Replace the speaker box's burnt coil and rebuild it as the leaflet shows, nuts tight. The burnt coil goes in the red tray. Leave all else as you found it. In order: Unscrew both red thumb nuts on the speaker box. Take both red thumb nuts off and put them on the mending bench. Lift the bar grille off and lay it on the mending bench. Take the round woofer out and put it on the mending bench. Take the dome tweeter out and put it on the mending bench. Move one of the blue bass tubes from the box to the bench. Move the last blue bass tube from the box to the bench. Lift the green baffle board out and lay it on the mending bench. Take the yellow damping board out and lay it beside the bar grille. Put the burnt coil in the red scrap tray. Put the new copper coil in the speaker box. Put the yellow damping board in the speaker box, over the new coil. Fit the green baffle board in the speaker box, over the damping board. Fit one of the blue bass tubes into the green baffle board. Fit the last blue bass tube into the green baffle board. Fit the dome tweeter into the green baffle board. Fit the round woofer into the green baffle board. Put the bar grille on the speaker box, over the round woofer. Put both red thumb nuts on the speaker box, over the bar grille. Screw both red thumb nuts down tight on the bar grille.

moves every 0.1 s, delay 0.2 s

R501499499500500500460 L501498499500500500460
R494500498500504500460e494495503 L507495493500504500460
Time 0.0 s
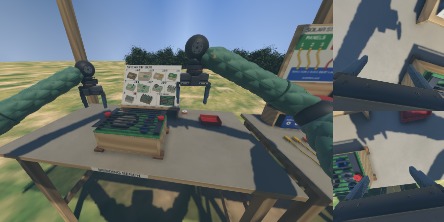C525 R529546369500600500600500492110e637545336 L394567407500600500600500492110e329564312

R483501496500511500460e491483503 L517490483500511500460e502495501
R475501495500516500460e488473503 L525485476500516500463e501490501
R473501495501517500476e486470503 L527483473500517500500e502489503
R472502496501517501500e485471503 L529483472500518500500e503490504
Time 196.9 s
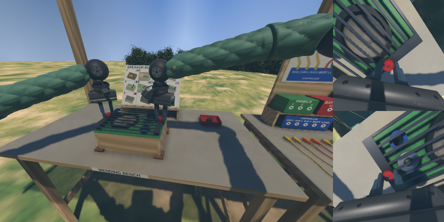C525 R494565367500600500410500543027e611483325 L427566377500600500409500459027e328547309

hold
hold
R501499499500502500500
R501496498 L501497499
R501486497500500500500e497497498 L501486498
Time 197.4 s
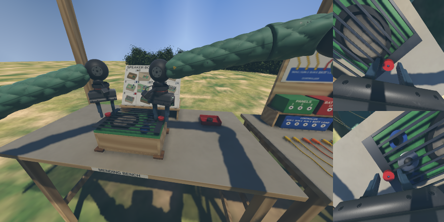C525 R495566367500600500410500544048e611483325 L427566377500600500408500460048e328547309

R503474496500497500500e500494495 L499473496500498500500e503491503
R507466490500493500500 L494465492500493500500e500488498
R510465485500489500522 L489463488501489500522
R512473482500486500500 L486472486500487500500
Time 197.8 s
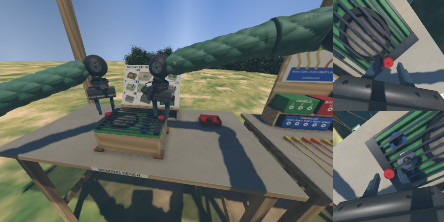C525 R495558365500600500409500542048e613480321 L426558376500600500409500458048e328543308

R513480481500485500500 L484480486500485500500
R514486481500484500500 L483487485499484500500
R513489481500484500500 L483489485500484500500
R513490481500485500500 L484490485500485501500
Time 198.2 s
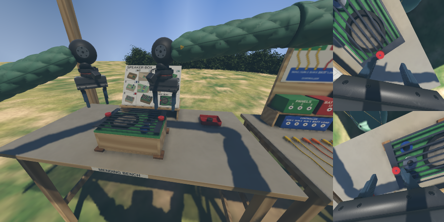C525 R500548358500600500402500522070e620480317 L419548371500600500420501441070e324541302

R511491484500488500500 L487491487500488501500
R507494491500493500500 L494494492500493500500
hold
hold
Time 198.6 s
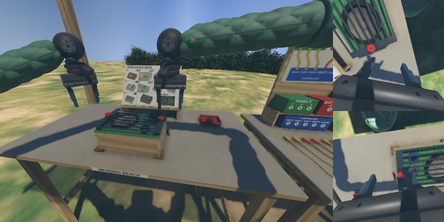C525 R504544352500600501400500503070e625481315 L413545366500600501432500427070e321542297

hold
hold
hold
hold
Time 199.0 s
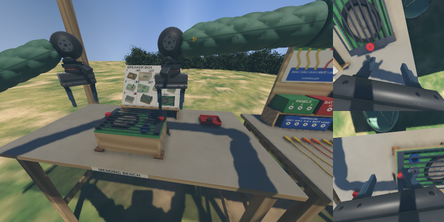C525 R505544351500600500400500501070e626482314 L412545366500600500434500425070e321542297

hold
hold
hold
hold
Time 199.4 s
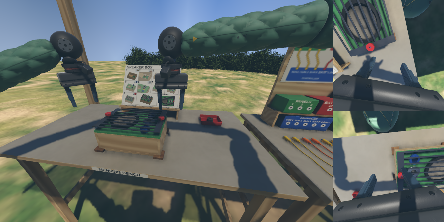C525 R505544351500600501400500501070e625482315 L412544366500600500434500425070e321542297

hold
hold
hold
hold
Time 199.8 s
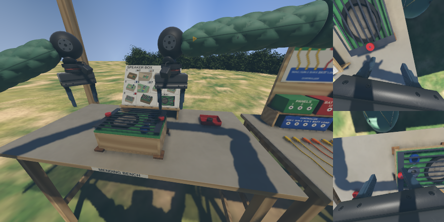C525 R505544351500600501400500501070e626482315 L412545366500600500434500425070e321542297

hold
hold
hold
hold
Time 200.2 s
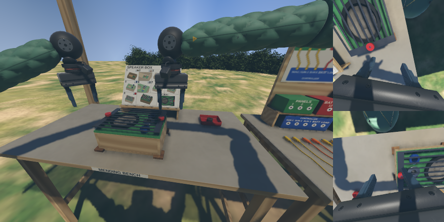C525 R505544351500600501400500501070e626482315 L412545366500600500434500425070e321542297

done
